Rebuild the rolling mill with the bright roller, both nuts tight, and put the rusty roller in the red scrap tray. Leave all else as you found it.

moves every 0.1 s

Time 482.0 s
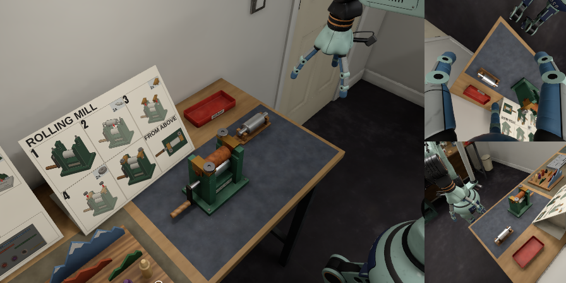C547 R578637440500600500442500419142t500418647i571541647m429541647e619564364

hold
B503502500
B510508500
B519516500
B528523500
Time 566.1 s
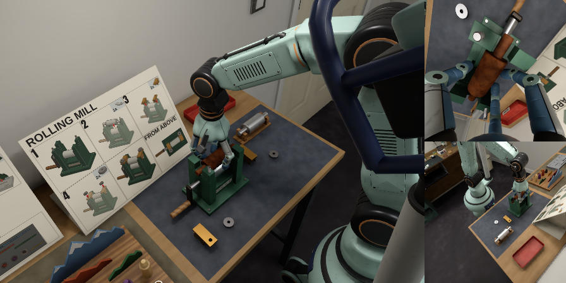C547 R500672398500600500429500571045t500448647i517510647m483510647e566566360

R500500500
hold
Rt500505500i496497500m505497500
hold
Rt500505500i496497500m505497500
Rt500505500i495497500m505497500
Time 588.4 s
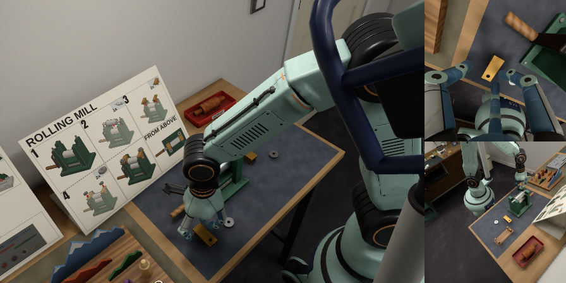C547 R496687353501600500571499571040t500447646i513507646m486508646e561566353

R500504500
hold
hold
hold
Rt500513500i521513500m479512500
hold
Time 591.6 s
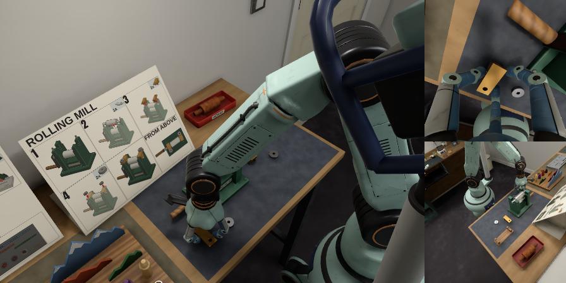C547 R496698353500600500571500570038t500472647i525514647m478513647e554570354

Rt500508498i492495497m506495497
Rt500512496i487492495m510492495
Rt500513495i487492494m512491493
Rt500513495i491492496m511491494
Rt500514495i495492497m507491496
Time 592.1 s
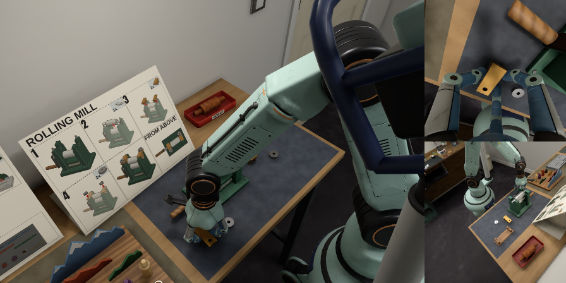C547 R496698353500600500571500570027t500474647i515512644m485512644e554570354

Rt500513495i498492498m504491497
Ri498491498m503490497
R500492500
R500478500
R500463500i498491498m502489497
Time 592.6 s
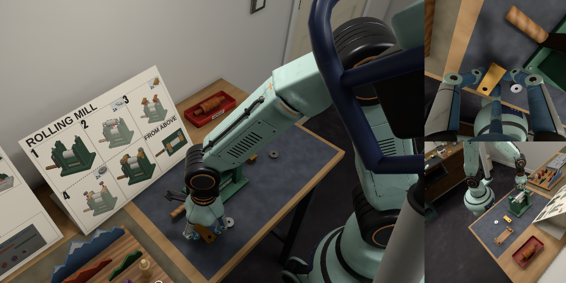C547 R496692353500600500571500570027t500474647i516512645m485512644e557568354

R501451500
R501443500499500500500i499491498
R500438500499500501500
R500439504499500501500i500491498m501490498
R500442512
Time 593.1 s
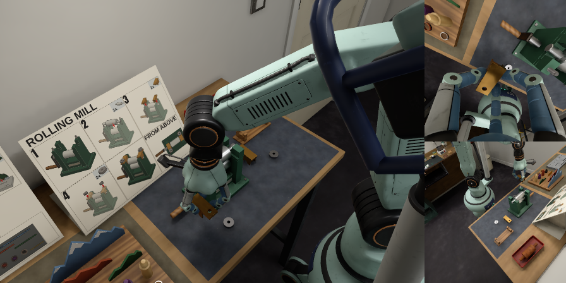C547 R496664354498600499571502570027t500473647i516511645m485511644e576562352

R499453527499500500500
R499469544499499501500t500515494i501491498
R499485553
R498495551500500500500
R498504543500500500500
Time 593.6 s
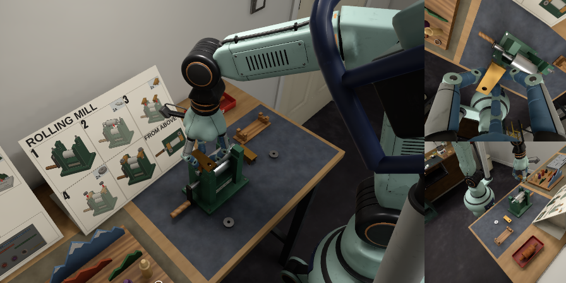C547 R496649379497600497571504571028t500473647i517511645m485511645e578562353

R499514531500500500500
R500519518t500514495i492494496m508493496
R500518508
R500513501
hold
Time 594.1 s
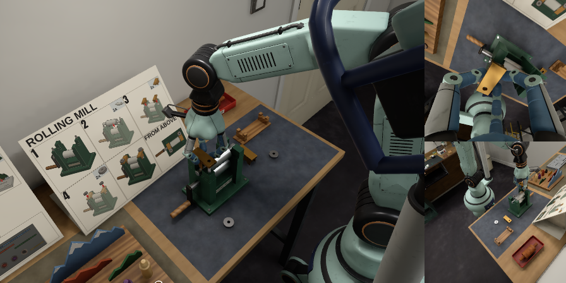C547 R495657385498600496571504571025t500474647i514512644m487512644e572563356

hold
Ri496492497m505491496
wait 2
R500500500500500501500
R500502499501501501500
R500503499i497492497m504490496
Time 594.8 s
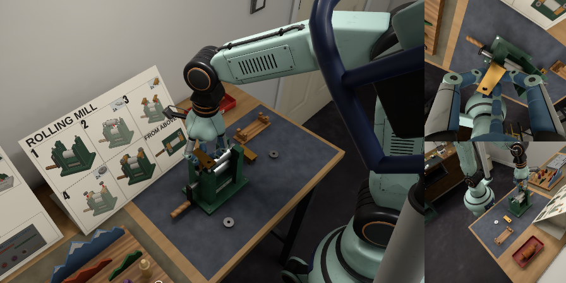C547 R495658385497600498571504570025t500474647i514511644m487512644e573563355

R500503499
R500502500
R500503500
R500504500
R500504500m503490497
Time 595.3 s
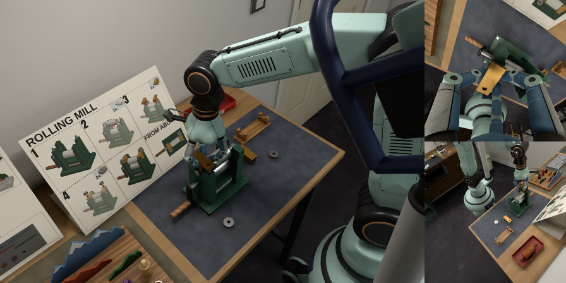C547 R495660385497600498571504570025t500473647i514511644m487511644e572563356

R500505500
R500505500
R500505500i498492498
R500505500
R500505500
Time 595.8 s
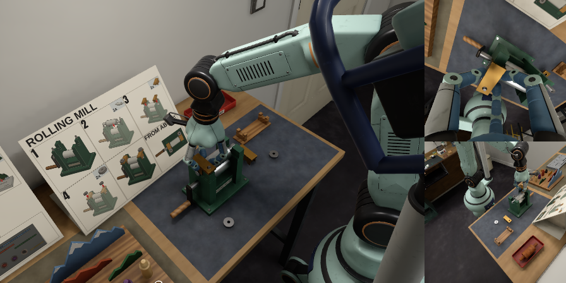C547 R495664385497600498571504570025t500473647i514511644m487511644e571564356

R500504500
R500504500
R499503500
R499502500
R500501499i499491498m502490497
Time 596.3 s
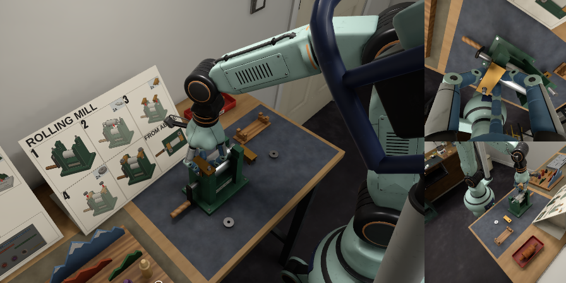C547 R495665385497600498571504570025t500473647i514511644m487511644e570564357

hold
R500499500
hold
R499500500
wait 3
Rt500507497i500496499m501496498
R500500499t500499500i500499500m501500500
Rt500498500i502501500m498501500
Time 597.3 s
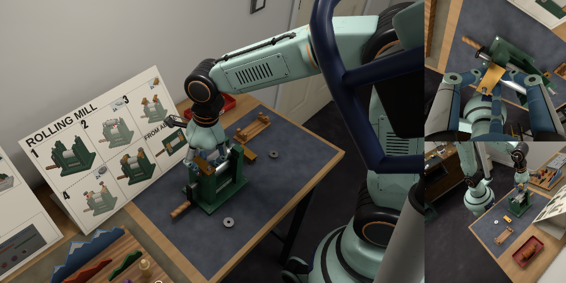C547 R495665385497600498571504570027t500472647i515511644m487512644e570564356

Rt500496500i504502500m496502500
Rt500491499i512505501m486505501
Rt500489499i519508501m479508501
Rt500492500i517507502m482507502
Rt500497500i509504501m490504501
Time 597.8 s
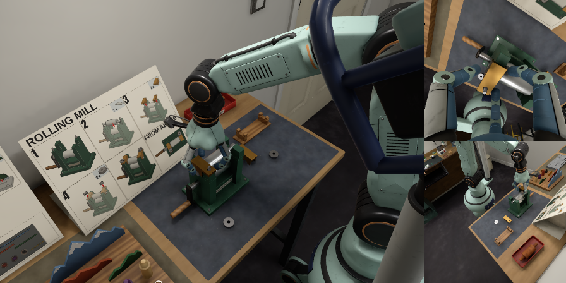C547 R495665385496600498571504570053t500462647i528517645m472518645e570564356

Ri503501501m497501501
hold
R500492500
R500477500
R504470505501492500500
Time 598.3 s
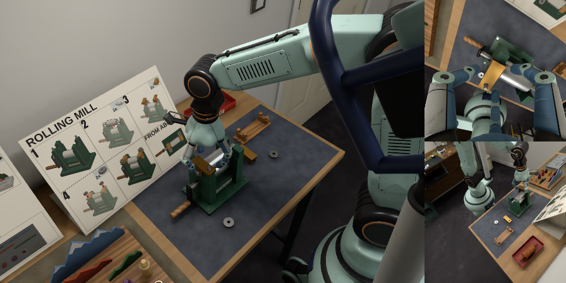C547 R495660385496600498571504570063t500461647i534520646m466520647e572563356

R513475513501477500500
R520482522501463500500
R524492527502452500500
R526499529503447500500
R526501528503446500500
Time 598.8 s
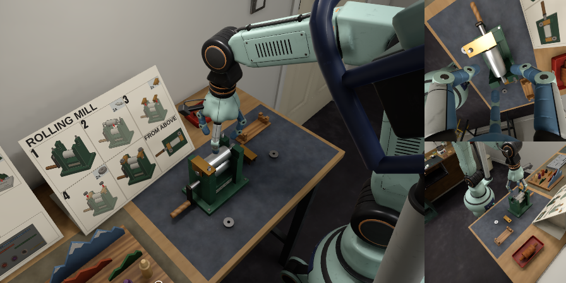C547 R506653397497600498507502600063t500461647i534520646m466520647e578562354

R526500528503445500500
R527500529503444499500
R527501530502444499500
R526503529502445499500
R525510527502445499500
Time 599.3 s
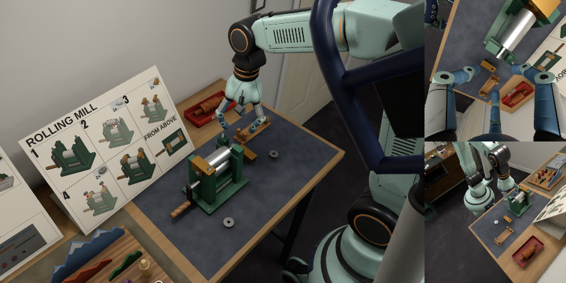C547 R520653412498600498418499557063t500461647i534520646m466520647e579562354

R522518524503444499500
R516527518503445499500
R509535510502445499500
R503539504502446499500
R500540501502447499500
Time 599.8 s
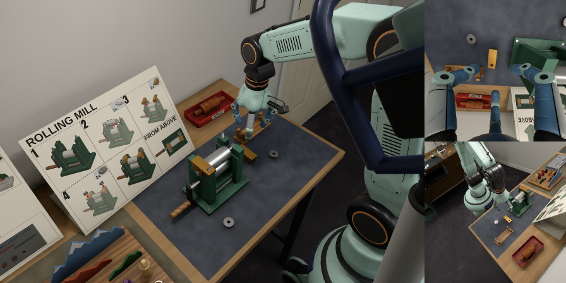C547 R528667420499600499405499468063t500461647i534520646m466520647e575564360

R500537499501461499500
R500536499501482499500
R500531500501496500500
R500524500
R500514500
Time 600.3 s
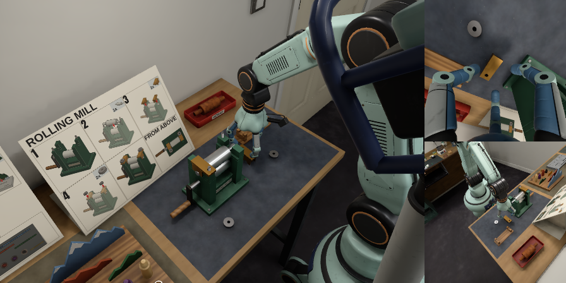C547 R528687420500600500430500429063t500461647i534520646m466520647e568567368

hold
R500501500
hold
hold
hold
R500512501500503500500
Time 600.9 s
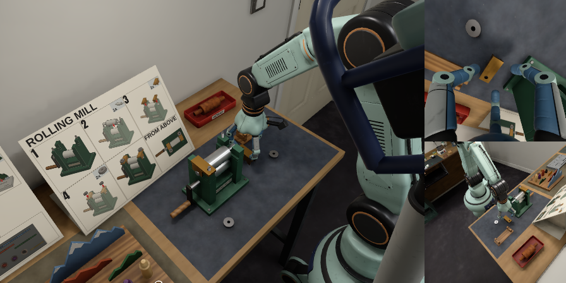C547 R528688420500600500429500429063t500461647i534520646m466520647e568567368

R499523502500505500500
R499524502
R500518501
R500509500
hold
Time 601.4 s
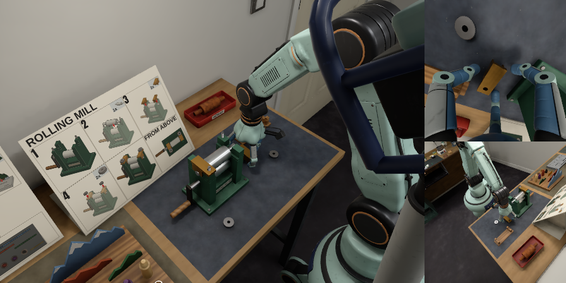C547 R528698421500600500426500432063t500461647i534520646m466520647e563571374

R500500500
hold
Rt500505500i496498500m504497500
hold
Rt500505500i496498500m504497500
Rt500505500i496498500m504498500
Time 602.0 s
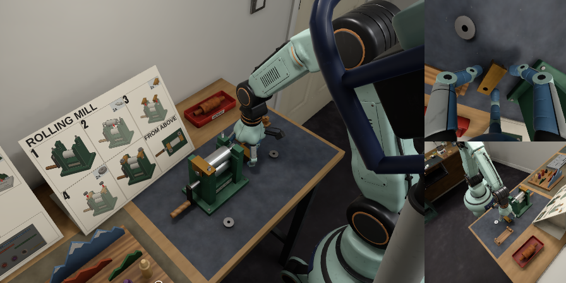C547 R528698421500600500426500432053t500466647i530518646m470517647e563571374

Rt500505500i496498500m504498500
Rt500505500i496498500m504498500
Rt500505500i496498500m504498500
Rt500505500i496497500m504498500
Rt500505500i496497500m504498500
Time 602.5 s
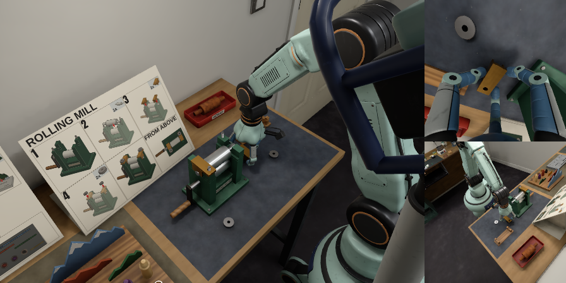C547 R528698421500600500426500432040t500473647i525515646m475515647e563571374

Rt500501500i496497500m504497500
Ri501500500m504497500
Ri501500500m505497500
Rm505496500
Rm505496499
Rt500502499i500499500m502498499
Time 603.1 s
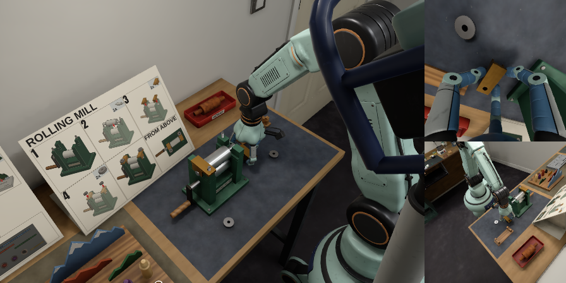C547 R528698421500600500426500432037t500473647i524514647m480513648e563571374

Rt500507498i494496498m506495497
Rt500511496i489493495m511492494
Rt500513495i486492494m514490493
Rt500513495i490492496m511490494
Rt500514495i495493498m507490496
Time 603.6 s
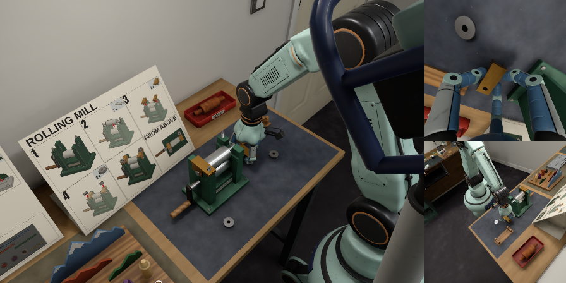C547 R528698421500600500426500432026t500474647i515512644m487512645e563571374

Rt500513495i498493498m505490496
Ri499492498m504489496
hold
R500497500
R500484500i499492498m503488496
R500468500
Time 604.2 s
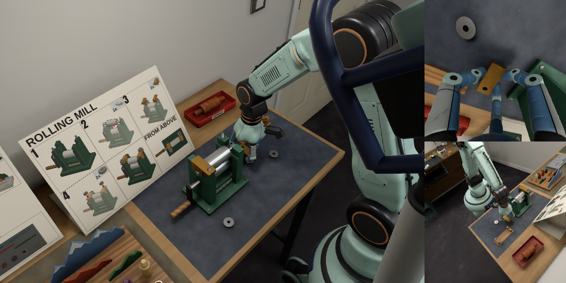C547 R528696421500600500426500432026t500474647i516511644m487511645e565570373

R500451499
R500441499i500492499m502488497
R501437499500499499500
R499436498500498498500
R491438490501498498500
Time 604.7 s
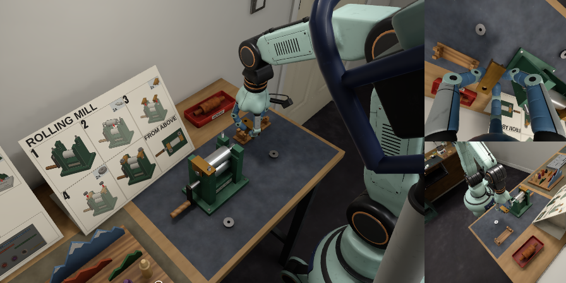C547 R528664420501600501427501431027t500473647i516511645m486511645e576563358

R481447481t500515494i501492498
R471466471501498499500
R467488466
R471505470500499499500
R480515479
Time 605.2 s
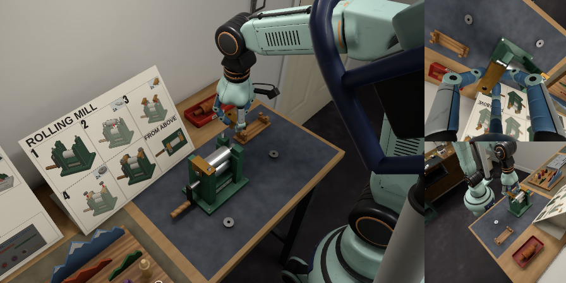C547 R514650406503600504429505430027t500473647i517510644m486510645e579562354

R489519489
R497517497
R500510500
hold
hold
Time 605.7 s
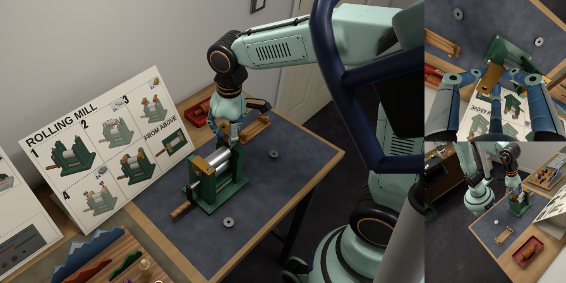C547 R511658403503600503429504430027t500473647i517510644m486510645e576562355

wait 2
R500500500
R499502501499500500500
R499503501t500516494i502492499m501489497
R499502500
R500502499
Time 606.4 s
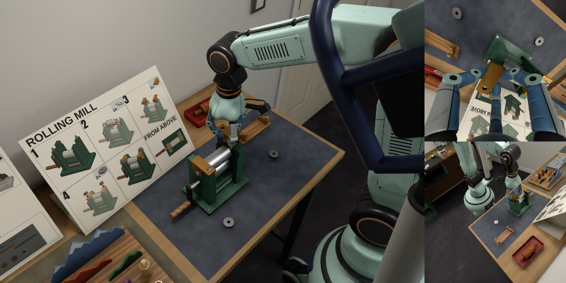C547 R511659404503600502429504430027t500473647i517510644m486510645e575563356

R500503500
R500504500
R500505500
R500505500
R500505500
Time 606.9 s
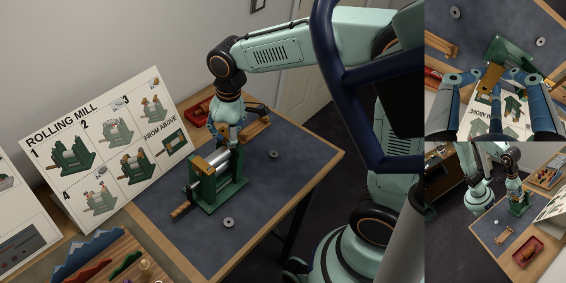C547 R511661404503600502429503430027t500473647i517510644m486510645e575563356

R500505500
R500505500
R501504500
R500504500
R500503500
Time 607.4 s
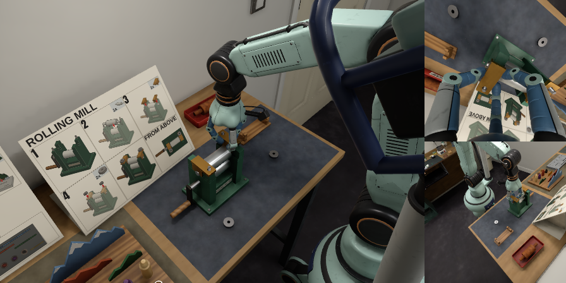C547 R511664404503600502429503430027t500473647i517510644m486510645e573563357

R500503500
R500502500
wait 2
R500501500t500508497i500497500m501496499
Rt500499500i500500501m501500500
Rt500498500i502501500m498501500
Rt500496500i504502500m496502500
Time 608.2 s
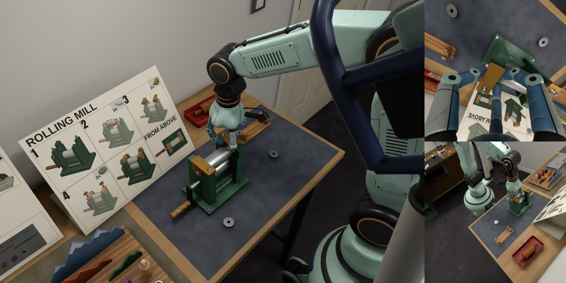C547 R511665403503600502429503430030t500470647i517511644m486512645e573563357

Rt500491500i511506501m485507501
Rt500490499i515508502m481508501
Rt500496499i512506502m486505501
Ri506503501m494502500
Rt500502500
hold
